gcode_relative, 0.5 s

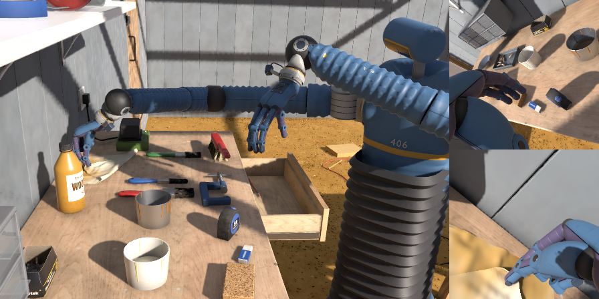R 876 -765 187, 4 -5 -100, 63 -77 7, 0, tips 17 35 144, 15 45 143, 6 38 71, -9 36 58. L 741 -139 386, 0 0 -100, -100 0 0, 116, tips 15 27 139, 23 -111 142, 6 -111 142, -10 -112 137. Camera 1622 431 742, -73 -59 -35, -64 77 3

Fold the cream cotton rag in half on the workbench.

T1 G91 G1 X-9.6 Y19.6 Z29.8 A-2.6 B-2.5 C-1.4 S0.5
T1 M100 (middle) -0.2 0.0 -1.2
T2 G91 G1 X-0.3 Y0.2 Z0.2
